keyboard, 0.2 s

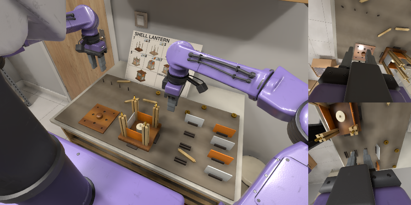R 86 431 413, 0 100 0, 41 0 91, 24. L -246 408 631, 0 100 0, 92 0 -40, 40. Base. Camera 626, 2 71 70, 100 -3 0

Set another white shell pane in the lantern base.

R> d35 f25 w12
